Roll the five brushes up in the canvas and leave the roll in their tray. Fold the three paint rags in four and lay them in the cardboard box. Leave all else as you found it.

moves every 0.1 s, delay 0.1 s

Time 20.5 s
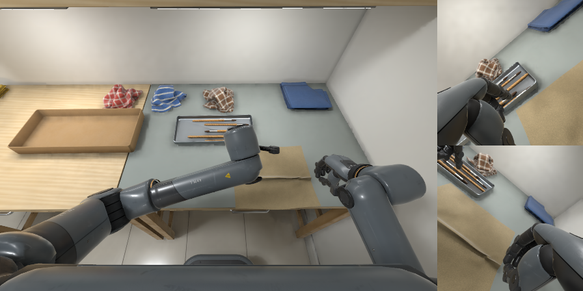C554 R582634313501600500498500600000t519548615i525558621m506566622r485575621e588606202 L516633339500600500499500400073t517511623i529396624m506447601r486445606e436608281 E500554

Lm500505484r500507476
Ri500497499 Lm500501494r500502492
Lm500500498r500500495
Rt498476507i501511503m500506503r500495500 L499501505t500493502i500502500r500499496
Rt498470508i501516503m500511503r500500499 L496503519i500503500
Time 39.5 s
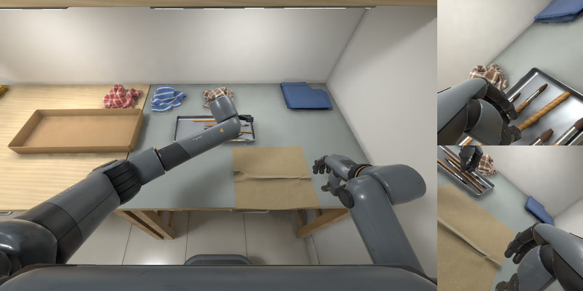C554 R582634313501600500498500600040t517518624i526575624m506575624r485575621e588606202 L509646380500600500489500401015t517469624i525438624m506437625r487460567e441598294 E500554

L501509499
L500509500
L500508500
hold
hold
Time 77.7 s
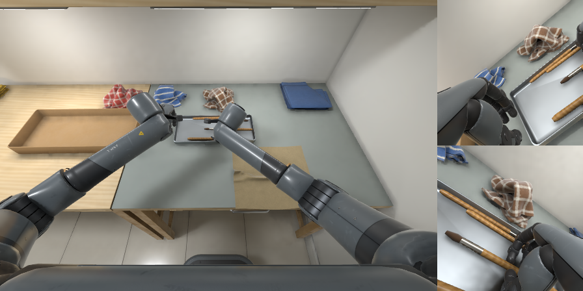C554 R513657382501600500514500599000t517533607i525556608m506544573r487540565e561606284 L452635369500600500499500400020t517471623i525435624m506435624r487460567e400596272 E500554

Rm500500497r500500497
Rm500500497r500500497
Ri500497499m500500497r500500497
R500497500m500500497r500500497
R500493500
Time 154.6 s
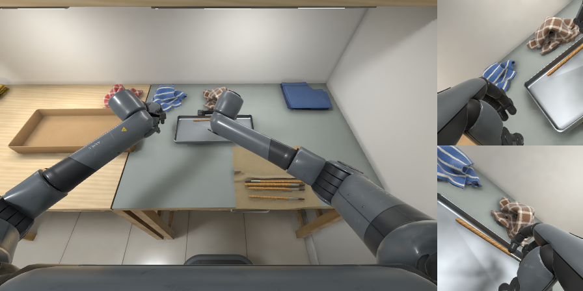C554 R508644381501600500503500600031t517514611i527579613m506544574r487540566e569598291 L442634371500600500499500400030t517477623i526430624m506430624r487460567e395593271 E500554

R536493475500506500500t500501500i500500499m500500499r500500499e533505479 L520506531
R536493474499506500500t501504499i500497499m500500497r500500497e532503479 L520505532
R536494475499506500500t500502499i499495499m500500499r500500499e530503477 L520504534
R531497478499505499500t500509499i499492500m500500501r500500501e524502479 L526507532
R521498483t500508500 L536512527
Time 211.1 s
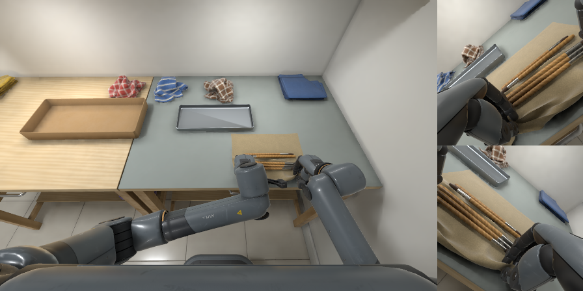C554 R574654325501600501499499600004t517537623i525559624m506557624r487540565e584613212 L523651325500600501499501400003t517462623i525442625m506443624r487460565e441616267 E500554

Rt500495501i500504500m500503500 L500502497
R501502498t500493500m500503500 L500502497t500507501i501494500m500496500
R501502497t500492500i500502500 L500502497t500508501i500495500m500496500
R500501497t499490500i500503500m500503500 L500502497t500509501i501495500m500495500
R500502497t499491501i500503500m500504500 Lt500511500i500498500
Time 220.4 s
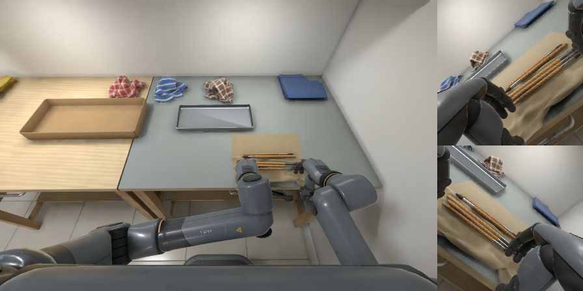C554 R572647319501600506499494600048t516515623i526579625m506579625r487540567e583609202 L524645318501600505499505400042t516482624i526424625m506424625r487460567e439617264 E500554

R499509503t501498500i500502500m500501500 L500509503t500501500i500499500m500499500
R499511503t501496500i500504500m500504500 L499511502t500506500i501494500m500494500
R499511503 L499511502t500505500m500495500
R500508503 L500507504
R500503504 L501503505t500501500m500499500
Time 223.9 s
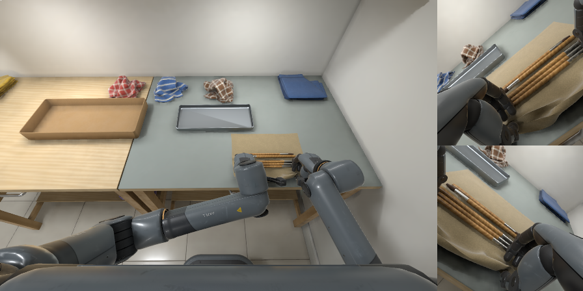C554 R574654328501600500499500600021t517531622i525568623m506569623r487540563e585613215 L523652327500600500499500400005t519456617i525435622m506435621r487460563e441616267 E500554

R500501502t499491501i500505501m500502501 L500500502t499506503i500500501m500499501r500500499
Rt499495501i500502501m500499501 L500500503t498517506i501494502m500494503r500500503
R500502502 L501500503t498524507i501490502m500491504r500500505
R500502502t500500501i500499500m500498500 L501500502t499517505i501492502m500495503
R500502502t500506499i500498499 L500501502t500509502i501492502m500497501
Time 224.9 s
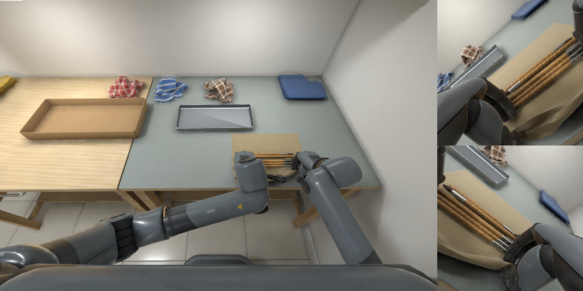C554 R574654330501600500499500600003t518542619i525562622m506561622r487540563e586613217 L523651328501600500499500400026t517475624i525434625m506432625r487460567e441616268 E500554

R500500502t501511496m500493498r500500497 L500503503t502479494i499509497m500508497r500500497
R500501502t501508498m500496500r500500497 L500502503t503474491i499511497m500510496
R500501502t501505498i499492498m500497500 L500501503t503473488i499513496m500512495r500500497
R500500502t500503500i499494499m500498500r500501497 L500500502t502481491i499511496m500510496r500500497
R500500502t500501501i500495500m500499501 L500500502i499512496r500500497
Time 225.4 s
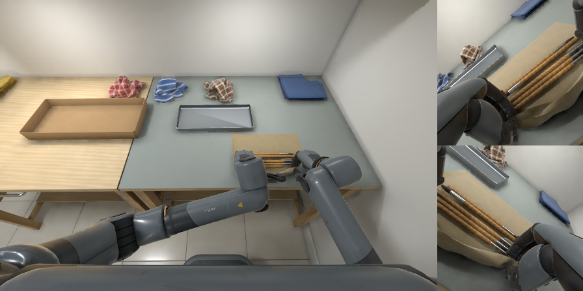C554 R574654331501600500499500600000t518546618i525560623m506556621r487540559e586614218 L523652330500600500499500400000t518455618i525441623m506444620r487460563e442616269 E500554

R500500503t500502500i500495499m500498500 L500500503i499513496m500507498r500500497
R500501503i500494499r500501499 Lt502484493
Rt500504499m500497499 L500500502t502482492i499514495m500508497r500499497
R500501502i500494498r500501499 L500501502t502482492i499514495
Rt501509497i499492497m500496499r500501500 L500501503t503480490i499516494m500509496
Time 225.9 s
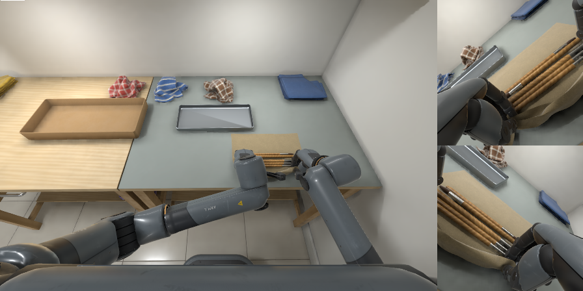C554 R574654332501600500499500600000t518544620i524558624m506555622r487542557e586614219 L523652331500600500499500400000t518454619i525441624m506444622r487459558e442615269 E500554

R500501502t502515493i499489496m500492497 Lm500510496r500499499
R500501503t503519491i499487495m500490496 L499501503t503478489i499517494m500511495
Rt504524487i499484493m500488493 Lt503476487i499518493m500511494r500499499
R500501502t504525486i499483493m500488493 L500501503m500512494
Rt504526486m500487493 Lt504475486i498519492
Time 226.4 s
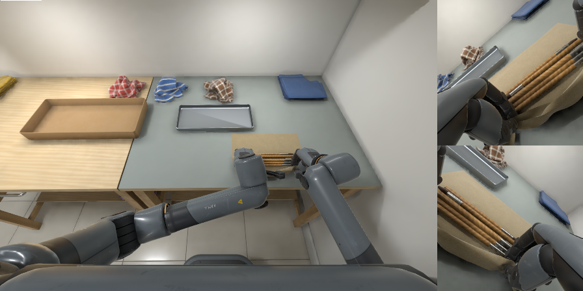C554 R574654333501600500499500600000t518545620i524557624m506554623r486543557e586614220 L523652332501600500499501400000t518455620i525442624m506445622r486458557e442615270 E500554

hold
Ri499482492 Lt504474486
Rm500486493 Lm500512493
Rt504526486
hold
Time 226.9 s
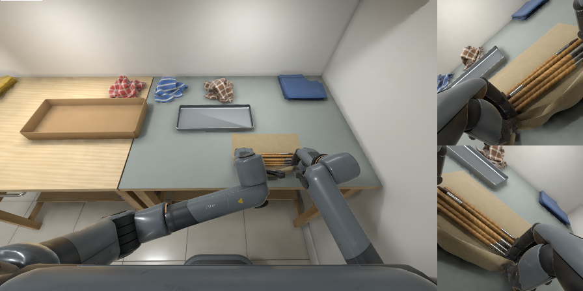C554 R574654333501600500499500600000t518545620i524557624m506554623r486543557e586614221 L523652332501600501499501400000t518455620i524442624m506446622r486457556e442615270 E500554

hold
R501498500m500486492 L499499500
R501495499 L499496499
R500493499 L499494498
R500493498i498481492 L500494496
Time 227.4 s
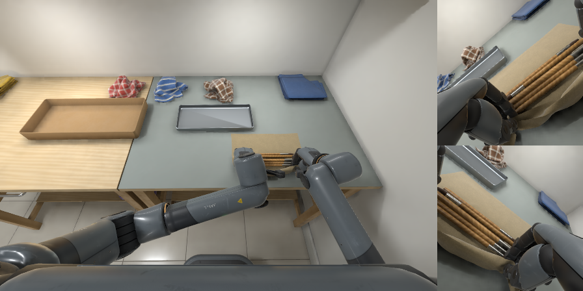C554 R574652332501600500499500600000t518546621i524558624m506554623r486543557e586614220 L523650331500600500499500400000t518455620i524442625m506446622r486457556e442615270 E500554

R500495496 L500496496
R500498495 L500498496
R501500495t504527485 L499499495
R501499496 L499499495
R500499496 L500499495
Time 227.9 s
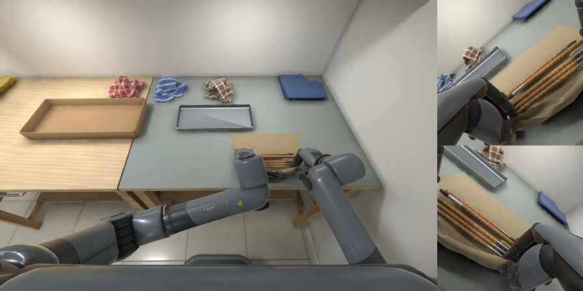C554 R574651330501600500499500600000t518546621i524558625m506554623r486543557e586613218 L523649329500600500499500400000t518455620i525442625m506446622r486457556e442616269 E500554

R500499495 L500499495
R500499494 L500499495
R500499494 L500499496
R500499495 L500499496
R501499495 L500500495
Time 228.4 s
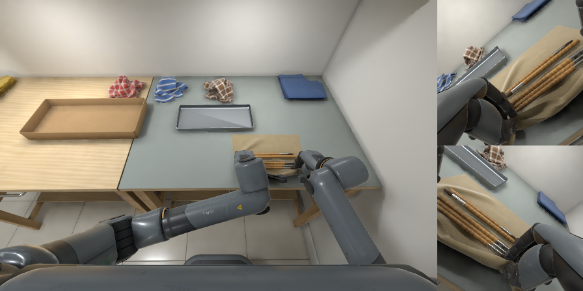C554 R574650327501600500499500600000t518546621i524558625m506554623r486543557e586613216 L523648327500600500499500400000t518455620i525442625m506446622r486457556e441616268 E500554

L500500497
hold
hold
hold
R499498504497500500500 L500498503497500500500
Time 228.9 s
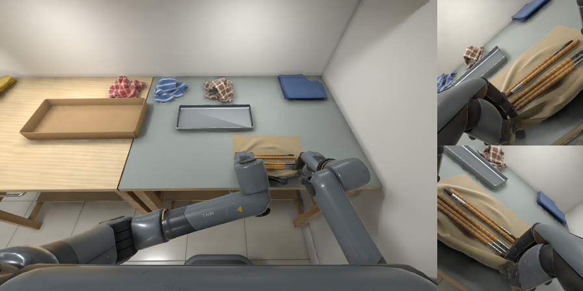C554 R575650326501600500499500600000t518546621i524558625m506554623r486543557e586612214 L523648326500600500499500400000t518455620i525442625m506446622r486457556e441616267 E500554

R499496507495500500500 L500496507495500500500
R500496509494500500500 L500495509494500500500
R501496510494500500500 L500496508494500500500e505496510
R500495510494500500500 L500495508494500500500e503494513
R500495509493500500500 L500495509494500500500e503493514
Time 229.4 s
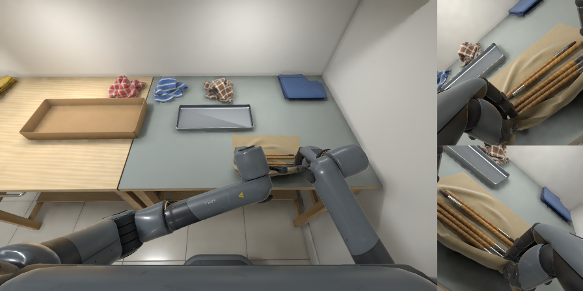C554 R574648330501600491499509600000t518546621i524558625m506554623r486543557e588613222 L523646329500600491499491400000t518455620i524442625m506446622r486457556e443615270 E500554

R500497508493500499500 L500496510494500500500e502492514
R499498508494500500500 L499498509494500500500e501492514
R499499509495500500500 L499499509494500500500e501492513
R500499509495500500500 L499498508494500500500e502492513
R500499508494500500500 L500498508494500500500e502492513
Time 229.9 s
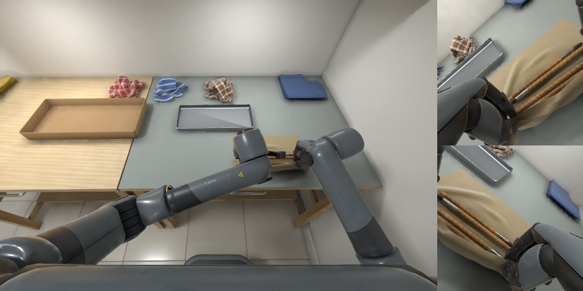C554 R574647334501598480499520598000t518546621i524558625m506554623r486543557e590614234 L523645334500598480499480402000t518455620i524442625m506446622r486457556e444611277 E500554

R500499508494500500500 L500499508494500500500e501492513
R500499508494500500500 L500499508494500500500e501491513
R500499508494500500500 L499499508494500500500e501491512
R500500508494500500500 L500500508494500500500e502491511
R500501508494500500500 L500501508495500500500e502490511
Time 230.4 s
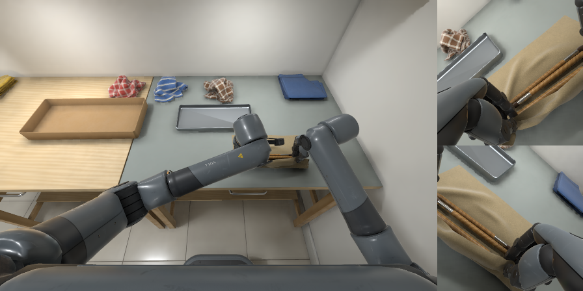C554 R574646338501595469499531595000t518546621i524558625m506554623r486543557e590613244 L523644338500595469499469405000t518455620i524442625m506446622r486457556e445606284 E500554

R500501508495499500500 L500501509495500500500e502490511
R500501508495499500500 L499502509494500500500e502490511
R500501508494500500500m500485492 L500502508494500500500e502490511
R500502508494500500500 L500502508494500500500e502489511
R500502508494500500500 L499502508494500500500e503490510
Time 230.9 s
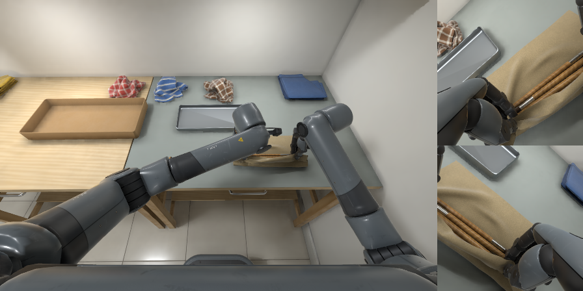C554 R574647342501591459498541591000t518546621i524558625m506554623r486543557e590612253 L523645342500591459499459409000t518455620i524442625m506446622r486457556e447601290 E500554

R500502507495500500500 L499501508495500500500e503491509
R500501504 L500500505e502494505
Le500498502
L500499500500500499500
hold
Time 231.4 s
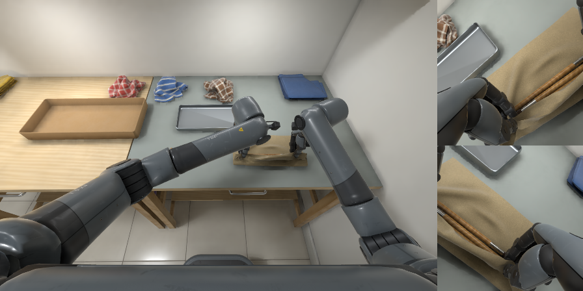C554 R574648344501589454498546589000t518546621i524558625m506554623r486543557e589610259 L523645345500589454499454411000t518455620i524442625m506446622r486457556e448597294 E500554

hold
hold
R500500502 L500500502
R500500504 L500500504
R499500506 L501500505
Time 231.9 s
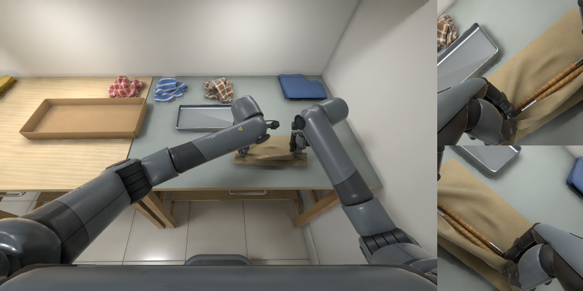C554 R575648345501589454498546589000t518546621i524558625m506554623r486543557e589610259 L523645345500588453499453412000t518455620i524442625m506446622r486457556e448597294 E500554

R499500506 L501501505
R500501505 L500501505
R500501505 L500501505
R499501506 L500500505
R499500505 L500499505
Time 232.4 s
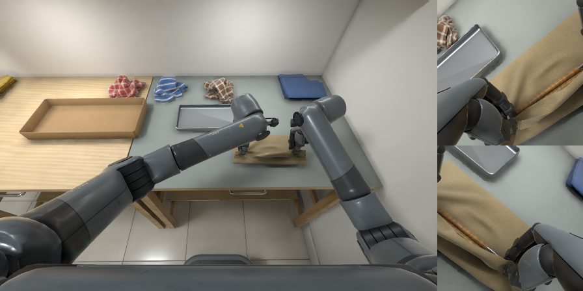C554 R574648348501589454498546589000t518546621i524558625m506554623r486543557e588610262 L523646348500588453499453412000t518455620i524442625m506446622r486457556e449596295 E500554

R500499500502500500500 L500499500503500500500
R500498494505500500500 L500498494505500500500
R500497490507500500500 L500497490507500500500
R500496490507500500500 L500497490507500500500
R500497491506500500500 L500498491506499500500
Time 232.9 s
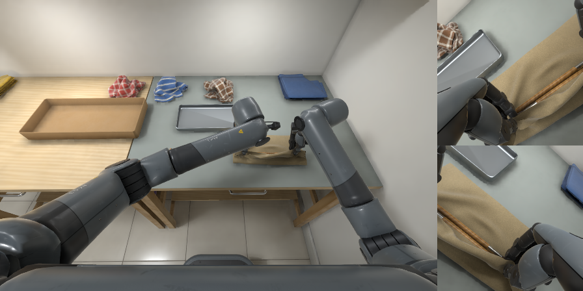C554 R574647346501592460498540592000t518546621i524558625m506554623r486543557e589611259 L523645347500592461499461408000t518455620i524442625m506446622r486457556e447597294 E500554

R500498491506500500500 L500498491506500500500
R500498491506500500500 L500498491506500500500
R501497491506500500500 L500497491507500500500
R500497491507500500500 L500497491507500501500
R500498490507500500500i498480492 L500498491506500501500
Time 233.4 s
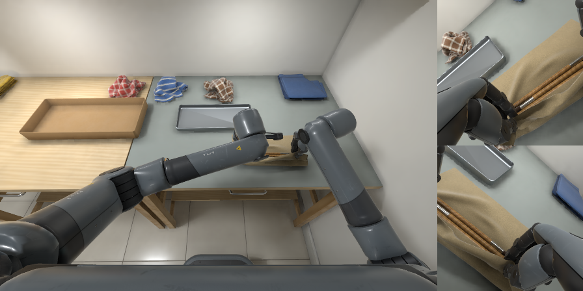C554 R574646342501596472498529596000t518546621i524558625m506554623r486543557e590613249 L523644342501596472499472404000t518455620i524442625m506446622r486457556e443600291 E500554

R500500491506500500500 L500500491506500500500
R500501491506500500500 L499501491506500500500
R499501491506500500500t504528484i498480491 L499502491506500500500
R499502491506500500500 L500501491506500500500
R500502491507500500500 L500502491506500500500
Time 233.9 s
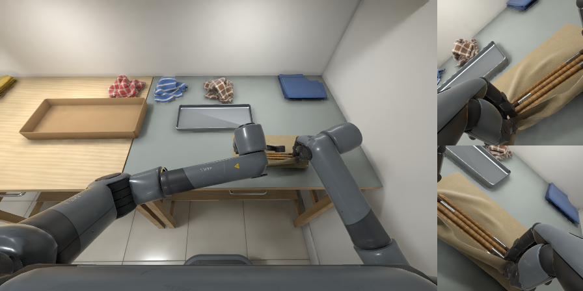C554 R574646338501599483498517599000t517545621i524557625m506553623r486543557e590614238 L523644337500599483499483401000t518455620i524442625m506446622r486457556e440603288 E500554

R500502491507500500500 L500502491507500500500
R500502491506500500500e500497478 L500502491507500500500
R500502491506500500500e499497478 L501502490506500500500
R500502490506500500500e497498478 L501502490506500500500
R500502491507501500500e496499478 L500502490506500500500
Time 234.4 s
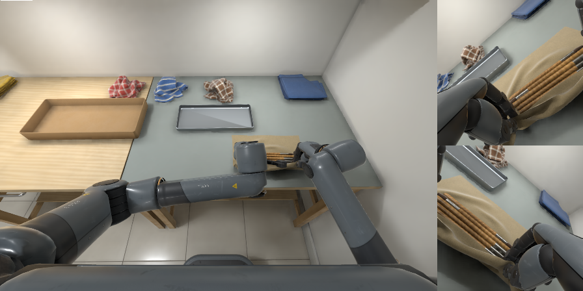C554 R574648334501600495498505600000t517545621i524557625m506553623r486543557e589613226 L523646333500600495500495400000t518454620i524442625m506446622r486457556e437605285 E500554

R500502492506501500500 L500502492506500500500
R500501492505500500500 L500502493505500500500
R500501493505499500500 L500502493505500500500
R500502493505500500500 L499503493505500500500e496500499
R500502493505500500500 L500502493504500500500
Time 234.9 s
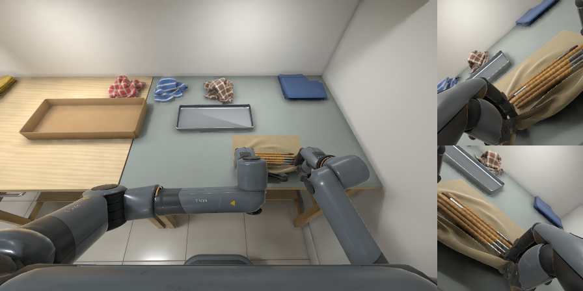C554 R574648330501600506498494600000t517545621i524557625m506553623r486543557e588612216 L523646329500600506500506400000t518454620i524442625m506446622r486457556e435607283 E500554

R500503493504500500500 L500502494504500500500
R500503494504500500500 L500502493505500500500
R499502494505500501500 L500502494505500500500
R500502493505500500500 L500502494504500500500
R500502493505500500500 L499502493504500500500
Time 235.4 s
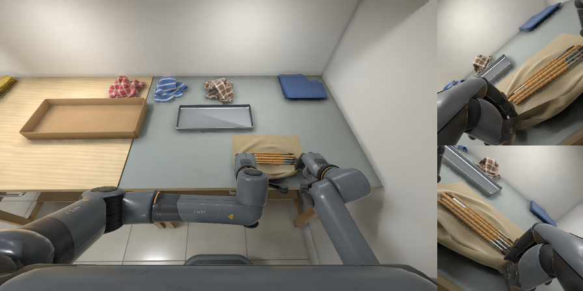C554 R574649327501599514498486599000t517545621i524557625m506553623r486543557e585611208 L523648325500599514500514401000t518454620i524442625m506446622r486457556e434607282 E500554

R500502494505500500500 L499502493505500500500
R500502494504500500500 L500503494505500500500
R500501496503500500500 L500502496
hold
hold
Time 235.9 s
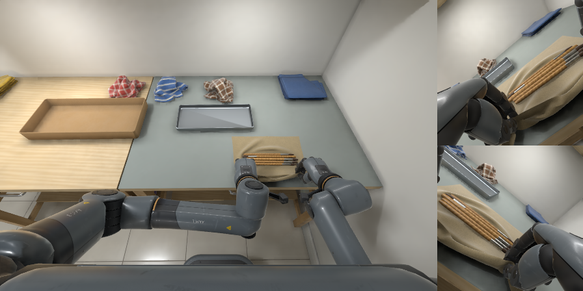C554 R574650324501598521498479598000t517545621i524557625m506553623r486543557e581609202 L523649323500598521500521402000t518454620i524442625m506446622r486457556e433608280 E500554

hold
hold
hold
R500500500
L500500500
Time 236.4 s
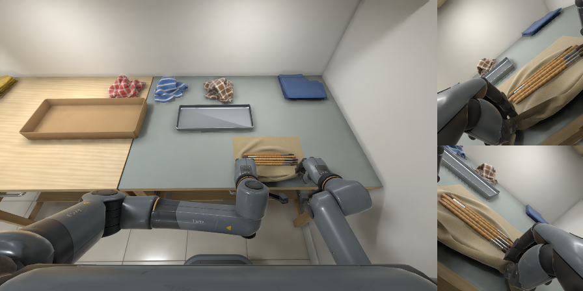C554 R574650324501598521498479598000t517545621i524557625m506553623r486543557e581609202 L523649323500598521500521402000t518454620i524442625m506446622r486457556e433608280 E500554

hold
hold
hold
hold
hold
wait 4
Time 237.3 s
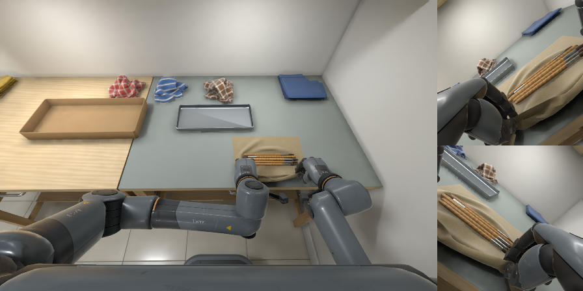C554 R574650324501598521498479598000t517545621i524557625m506553623r486543557e581609202 L523649323500598521500521402000t518454620i524442625m506446622r486457556e433608280 E500554

hold
hold
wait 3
R500501497501500500500 L500501497501500500500
R500501495502500500500 L500501494502500500500
R500501494502500500500 L500501493503500500500
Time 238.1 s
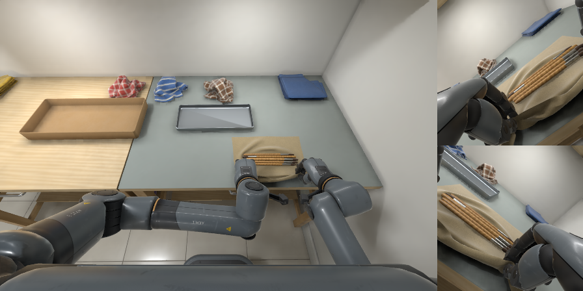C554 R574651324501598522498478598000t517545621i524557625m506553623r486543557e581609201 L523649322500598522500522402000t518454620i524442625m506446622r486457556e433608280 E500554

R500501494502500500500 L500501493
R500502494503500500500 L500501494502500500500
R500502494 L500501494502500500500
R500501494502500500500 L500501494503500500500
R500500494503500500500 L500501493
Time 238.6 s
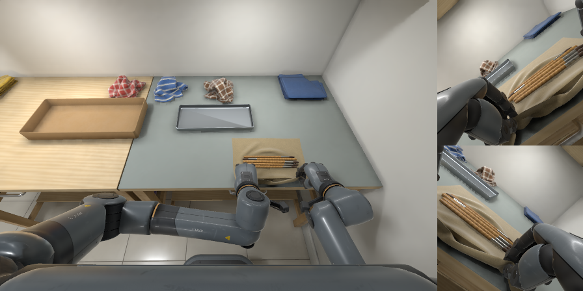C554 R574651321501597526498474597000t517545621i524557625m506553623r486543557e579607196 L523649319500597526500526403000t518454620i524442625m506446622r486457556e433609279 E500554

R500501494503500500500 L499501494502500500500
R500501494502500500500 L499501494503500500500
R500501494502500500500 L499501495
R500500494502500500500 L500501495502500500500e500499501
R500501494502500500500 L500501495502500500500
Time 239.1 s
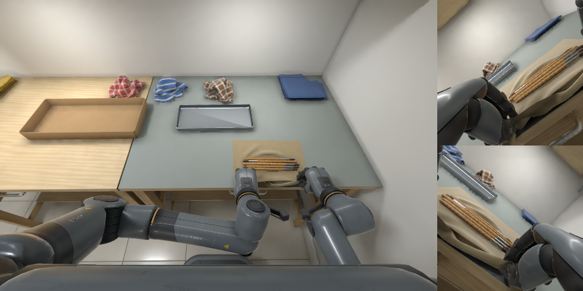C554 R574652318501595530498470595000t517545621i524557625m506553623r486543557e576605192 L523650316500595530500530405000t518454620i524442625m506446622r486457556e433610277 E500554

R500501494502500500500 L500501495503500500500
R500502495503500500500 L500501494
R500501495503500500500 L500501494502500500500
R500501495 L500501496
R499501497 L500501497
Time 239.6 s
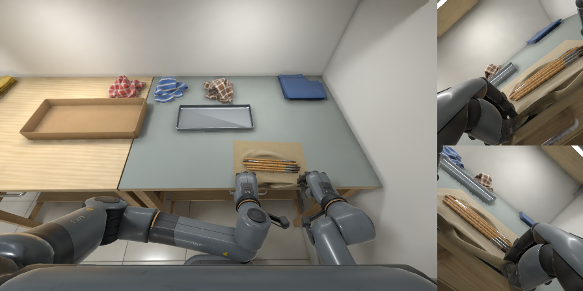C554 R574652315501594534498466594000t517545621i524557625m506553623r486543557e573603188 L523651313501594534500534406000t518454620i524442625m506446622r486457556e433610277 E500554

R500501498 L500500497
L500500498
R500500499
hold
hold
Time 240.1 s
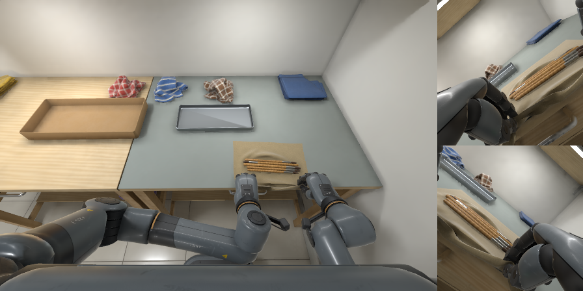C554 R574653314501594535498466594000t517545621i524557625m506553623r486543557e573602187 L523651312501594534500534406000t518454620i524442625m506446622r486457556e433611276 E500554

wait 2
R500500499 L500500498
R500500498 L500500496
R500500498 L500501494
R500500498 L500501494
R500501498 L500500495
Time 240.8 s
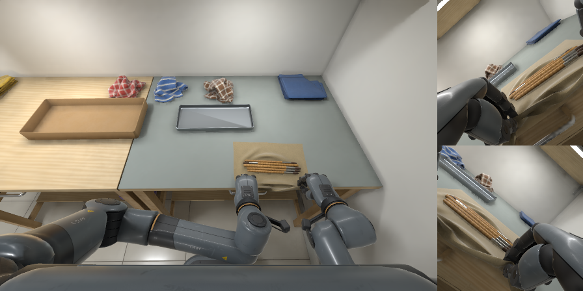C554 R574653314501594534498466594000t517545621i524557625m506553623r486543557e572602187 L523651311500594534500534406000t518454620i524442625m506446622r486457556e433611276 E500554

L500500496
R500501499 L500500496
R500500498t504528485 L500501495m500512494
R500501496t503520491i499486494m500490495r500499502 L500501494t502483492i499515494m500508496r500501502
R500501495t501504499i500494498m500498499r500499505 L500501494t500499500i500505498m500501500r500502506
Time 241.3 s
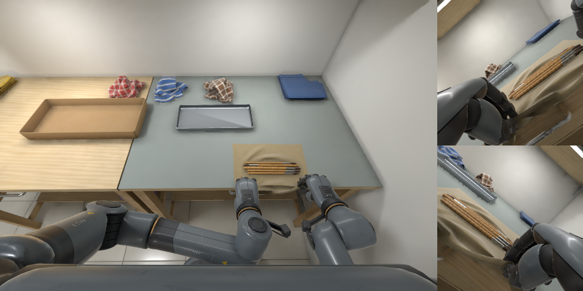C554 R574653313501594534498466594000t517545621i524557625m506553623r486543557e572602186 L523651308501594534500534406000t518454620i524442625m506446622r486457556e433612274 E500554

R500501494t499486502i501506499m500509501r500497507 L500502494t499515503i501494500m500490502r500502507
R499501494t499490502i500500499m500504500r500498507 L500502495t499512503i500498500m500494502r500502507
R499501494t499484502i501506500m500509501r500499505 L500502495t499517503i501492501m500490502r500500505
R499501495t500494501i500503501m500503501 L500502494t499506501i500498500m500497501
R500502495t500492500i501508500m500508500 L500502494t500507500i501493500m500493500e501500501
